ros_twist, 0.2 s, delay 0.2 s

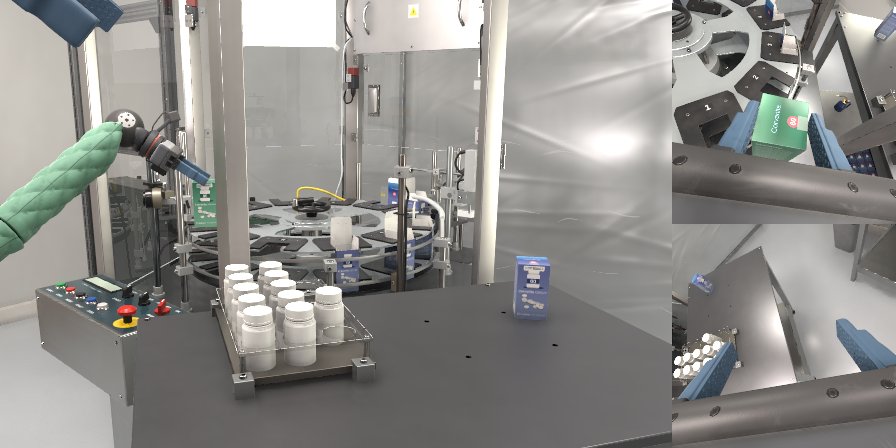R 586 -387 468, 72 23 -66, 17 -97 -15, 110. L 458 645 212, 82 8 -57, 10 -99 1, 54. Camera 737 -814 422, 2 98 -22, 100 -2 0

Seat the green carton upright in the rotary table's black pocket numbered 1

right_twist: {linear: {x: 0.000, y: 0.001, z: 0.000}, angular: {x: 0.00, y: 0.00, z: 0.00}}
right_gripper: {position: 0.110}
left_twist: {linear: {x: 0.017, y: 0.125, z: -0.030}, angular: {x: -0.01, y: 0.04, z: 0.75}}
left_gripper: {position: 0.050}
